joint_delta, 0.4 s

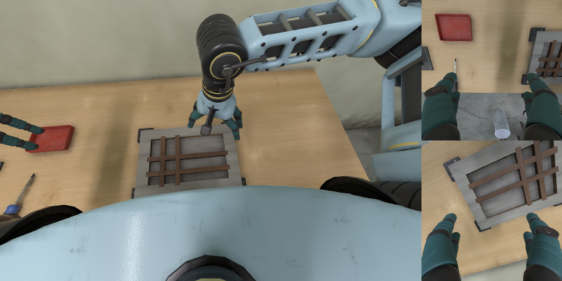R joints 101 30 -93 125 -81 86 -154, 325 -38 178, 1 1 -100, 36 93 1, 112, tips 19 -66 131, 19 66 131, -19 66 131, -19 -66 131. L joints 34 136 -32 129 126 -76 98, 286 418 258, 0 0 -100, 0 -100 0, 112, tips 19 66 131, 19 -66 131, -19 -66 131, -19 66 131. Torso joints 678. Base. Head -6 66. Camera 112 -4 555, 40 -4 -91, -10 -100 0

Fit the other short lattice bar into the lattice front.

R520685495551518531476500i500500500m500500500r500500500 L498499497502496504501500 T503 B500500500 E501500
